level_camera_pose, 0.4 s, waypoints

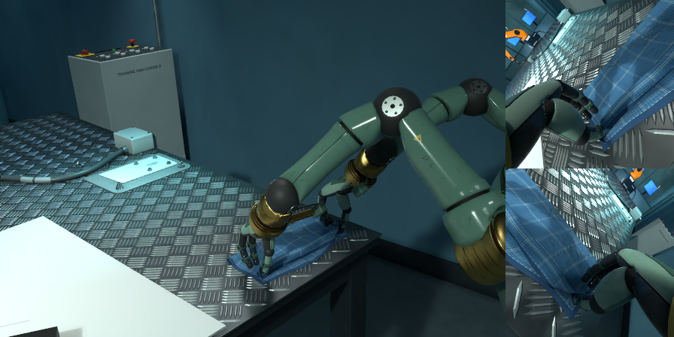R 137 520 963, 0 100 0, -75 0 66, 20, tips 13 23 104, 18 55 105, 3 56 105. L -23 521 821, 0 100 0, 61 0 -80, 20, tips 13 -23 104, 18 -56 106, 3 -56 105. Camera 1344, -3 37 93, 100 7 0
R534630491500600500425500566020t500500500i500500500m500500500 L494630455500600500561500420020t500500500i500500500m500500500

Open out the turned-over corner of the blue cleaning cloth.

R533624486495600505428492569030t500495500i500505500m500505500 L494630455497600505557505418020m501499500
